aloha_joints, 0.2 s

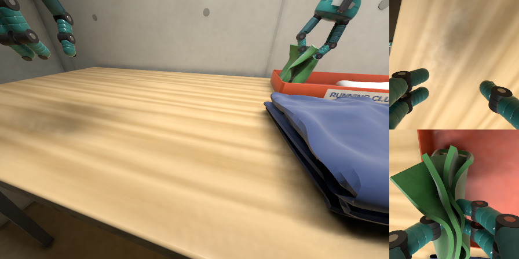R joints 107 60 -78 44 -70 84 -65, 674 -334 111, 8 23 -97, -30 -92 -24, 3, tips 0 -12 145, 12 9 148, -12 8 148. L joints 108 80 -72 112 106 -88 -120, 459 231 143, -5 -7 -100, 100 6 -6, 56, tips 0 37 145, 12 -36 147, -12 -36 147. Torso joints 405. Base. Head 0 32. Camera 188 0 155, 85 0 -53, 0 -100 0
[1.880, 1.398, -1.264, 1.948, 1.853, -1.542, -2.096, 0.44, 0.000, 0.037, 0.145, 0.012, -0.036, 0.147, -0.012, -0.036, 0.147, 1.865, 1.045, -1.362, 0.768, -1.230, 1.465, -1.131, 0.03, 0.000, -0.012, 0.145, 0.012, 0.009, 0.148, -0.012, 0.008, 0.148, 0.405, 0.000, 0.000, 0.000, 0.001, 0.559]

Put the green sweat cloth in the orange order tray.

[1.880, 1.397, -1.264, 1.948, 1.853, -1.542, -2.096, 0.44, 0.000, 0.037, 0.145, 0.012, -0.036, 0.147, -0.012, -0.036, 0.146, 1.843, 1.066, -1.343, 0.775, -1.204, 1.454, -1.152, 0.00, 0.000, 0.006, 0.137, 0.012, -0.007, 0.140, -0.012, -0.008, 0.140, 0.405, 0.000, 0.000, 0.000, 0.001, 0.559]
